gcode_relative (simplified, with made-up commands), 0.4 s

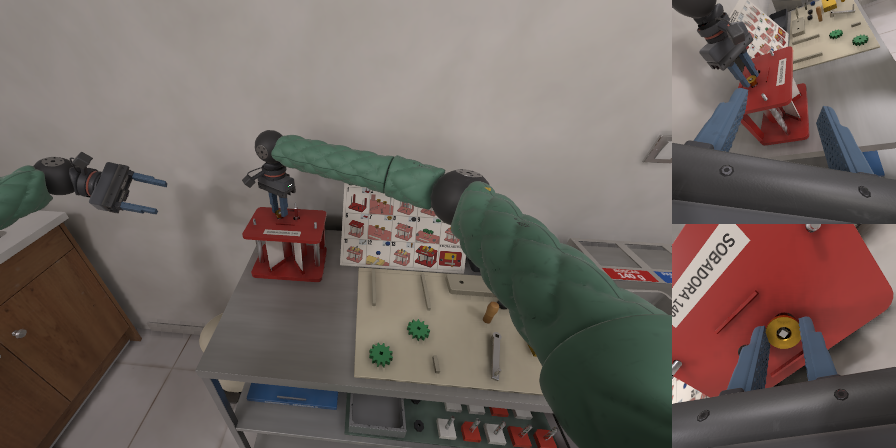R 935 6 1068, 0 0 -100, 73 69 0, 29. L 856 302 1198, -11 -95 -31, -79 27 -55, 65. Base. Camera 154 -13 1569, 79 -16 -59, -20 -98 1

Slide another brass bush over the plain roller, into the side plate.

T1 G91 G1 X-0.2 Y0.5 Z-9.5 A0.0 B0.0 C0.0 S0.0
